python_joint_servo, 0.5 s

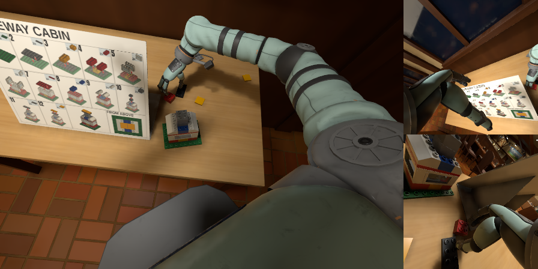R joints 62 53 -56 75 129 -77 -51, 546 -199 747, 0 0 -100, -7 100 0, 45, tips 13 10 105, 18 68 106, 3 67 106. L joints 151 49 -94 100 132 -95 109, 468 3 1178, 0 0 -100, -100 0 0, 81, tips 13 10 103, 18 -89 104, 3 -90 105. Torso joints 176. Base. Head -30 55. Camera 161 -37 1269, 31 -29 -91, -49 -87 11
right.servo_j([1.078, 0.923, -0.969, 1.311, 2.254, -1.350, -0.889])
right.gripper.move(0.045)
right.move_thumb(0.013, 0.010, 0.105)
right.move_index(0.018, 0.068, 0.106)
right.move_middle(0.003, 0.067, 0.106)
left.servo_j([2.627, 0.860, -1.641, 1.739, 2.296, -1.665, 1.900])
left.gripper.move(0.081)
left.move_thumb(0.013, 0.010, 0.103)
left.move_index(0.018, -0.089, 0.104)
left.move_middle(0.003, -0.090, 0.105)
torso.move(0.176)
base.move(0.000, 0.000, 0.000)
head.move(-0.524, 0.960)

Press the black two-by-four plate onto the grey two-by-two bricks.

right.servo_j([1.027, 1.036, -0.996, 1.457, 2.079, -1.051, -0.638])
right.move_index(0.017, 0.068, 0.106)
right.move_middle(0.003, 0.068, 0.106)
head.move(-0.522, 0.959)
